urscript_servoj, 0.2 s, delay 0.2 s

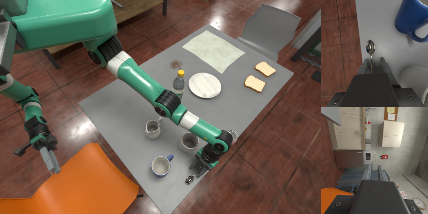R joints -21 -33 143 6 -11 -93, 311 -75 935, 91 37 16, -13 -11 99, 20. L joints 35 62 30 -160 93 76, 465 428 751, 17 -30 -94, -93 -36 -6, 36. Torso joints 122. Base. Camera 521 226 1516, -48 19 -86, 33 94 2
servoj([-0.3643, -0.5758, 2.5013, 0.1120, -0.1948, -1.6215]) # right
rq_move(192) # right
servoj([0.6178, 1.0831, 0.5158, -2.7923, 1.6269, 1.3248]) # left
rq_move(141) # left
set_torso([0.122])
set_base([0.000, 0.000, 0.0000])

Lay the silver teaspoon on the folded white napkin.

servoj([-0.3646, -0.5754, 2.5013, 0.1098, -0.1949, -1.6193]) # right
servoj([0.6198, 1.0843, 0.4960, -2.8028, 1.5912, 1.3192]) # left
rq_move(151) # left
set_base([0.000, 0.000, 0.0003])
